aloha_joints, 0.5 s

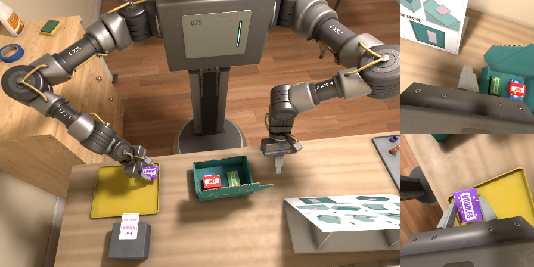R joints 90 55 -119 114 -46 -4 -115, 445 -298 897, 7 31 -95, 98 -20 1, 51. L joints 102 19 -124 126 -69 -41 17, 517 180 981, 57 2 -82, 3 -100 0, 0. Torso joints 807. Base. Camera 793 -97 1775, -49 2 -87, 9 100 -3
[1.776, 0.338, -2.158, 2.203, -1.204, -0.717, 0.304, 0.00, 1.574, 0.961, -2.084, 1.996, -0.801, -0.078, -2.001, 0.46, 0.807, 0.000, 0.000, 0.000]

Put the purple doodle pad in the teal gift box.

[1.774, 0.331, -2.160, 2.203, -1.209, -0.720, 0.314, 0.00, 1.651, 0.672, -1.994, 2.169, -0.944, -0.317, -1.051, 0.37, 0.809, 0.000, 0.000, 0.000]
